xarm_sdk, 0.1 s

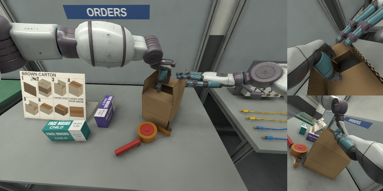R 697 -265 222, 23 37 -90, 47 77 44, 35, tips 72 128 91, 38 178 119, 6 190 126. L 789 -112 219, 1 -1 -100, -85 52 -2, 79, tips 21 -8 154, 30 -108 154, 5 -108 155. Base. Head 0 38. Camera 238 0 569, 79 0 -61, 0 -100 0
right.set_servo_cartesian([696.7, -265.2, 222.3, 154.2, 0.0, 148.5])
right.set_gripper_position(251)
right.move_thumb(72.1, 128.0, 91.4)
right.move_index(37.7, 177.6, 118.9)
right.move_middle(5.7, 189.7, 125.7)
left.set_servo_cartesian([788.7, -112.3, 219.4, -179.1, -0.4, -121.4])
left.set_gripper_position(564)
left.move_thumb(21.2, -8.4, 153.9)
left.move_index(29.7, -107.6, 154.5)
left.move_middle(5.3, -107.9, 155.0)
base.move(0.0, 0.0, 0.0)
head.move(-0.1, 38.0)

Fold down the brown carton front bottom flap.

right.set_servo_cartesian([698.8, -262.4, 218.1, 154.2, 0.0, 148.6])
right.move_thumb(72.1, 128.1, 91.5)
right.move_index(37.8, 176.8, 119.6)
right.move_middle(5.8, 189.8, 125.6)
left.set_servo_cartesian([789.0, -112.2, 218.7, -179.1, -0.4, -121.4])
left.set_gripper_position(566)
left.move_thumb(20.9, -7.3, 153.5)
left.move_index(29.7, -107.2, 154.5)
left.move_middle(5.1, -107.8, 155.2)
base.move(-0.1, 0.0, 0.0)
head.move(0.0, 38.0)
